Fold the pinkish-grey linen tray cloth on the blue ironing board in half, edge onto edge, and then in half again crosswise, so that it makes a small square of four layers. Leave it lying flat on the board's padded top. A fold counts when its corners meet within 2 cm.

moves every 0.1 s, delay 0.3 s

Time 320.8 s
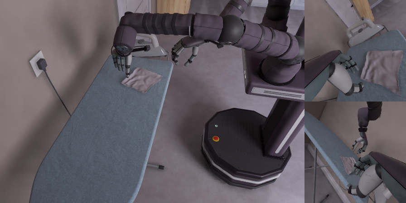C546 R535668477465593493409464479036t515516639i521567640m504567641r488569636l472571621e631556515 L468664458495600498529500404036t515484640i521433641m504432641r487432636l473429620e565596427

R523485521501502497500 L536481467501488499500
R523486522500502497500 L538482465501488499500
R523487523500502497500 L539483464500488499500
R522488524500502497500 L539484465500488499500
R521488523501502497500 L537486466501489499500
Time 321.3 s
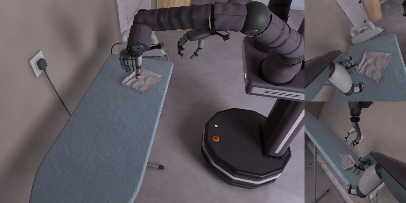C546 R542663484468594495407467481036t515516639i521567640m504567641r488569636l472571621e640551521 L480657447497600499543501410036t515484640i521433641m504432641r487432636l473429620e579581417

R519489522 L535489469501489499500
R518490520501502498500 L532491471501490499500
R515492518500501498500 L528493474501491499500
R513493517500502498500 L525494477500492499500
R511495515500501498500 L521496481500493499500
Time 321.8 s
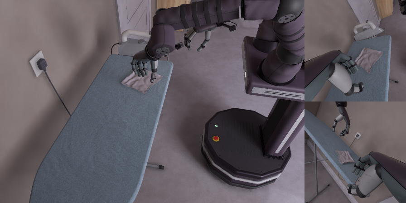C546 R551658494471596496406471484036t515516639i521567640m504567641r488569636l472571621e648547531 L495651432498600500557501418036t515484640i521433641m504432641r487432636l473429620e596569412

R510497512500501498500 L518497485500494499500
R508497509 L514498489500495499500
R505498507500501499500 L511498492500496499500
hold
R502499503 L504499498
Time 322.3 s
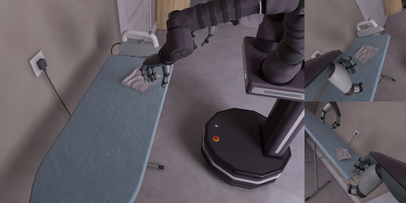C546 R556655500473596497405473485036t515516639i521567640m504567641r488569636l472571621e652545540 L505649423499600500566501425036t515484640i521433641m504432641r487432636l473429620e605563411

hold
hold
hold
hold
hold
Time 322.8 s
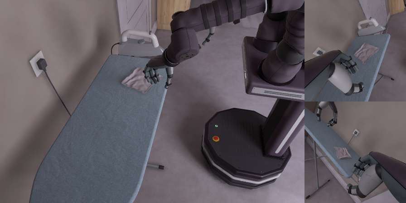C546 R557655502474597497404474486036t515516639i521567640m504567641r488569636l472571621e653545543 L507649421500600500569500428036t515484640i521433641m504432641r487432636l473429620e607562411

hold
hold
hold
hold
hold
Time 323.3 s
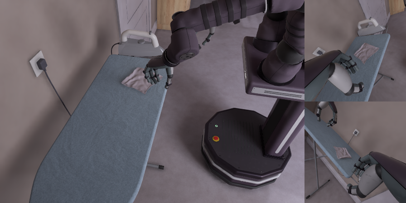C546 R557655502474597497404474486036t515516639i521567640m504567641r488569636l472571621e653545543 L507649421500600500569500428036t515484640i521433641m504432641r487432636l473429620e607562411

hold
hold
hold
hold
hold
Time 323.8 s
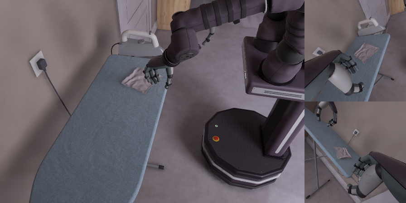C546 R557655502474597497404474486036t515516639i521567640m504567641r488569636l472571621e653545543 L507649421500600500569500428036t515484640i521433641m504432641r487432636l473429620e607562411

done
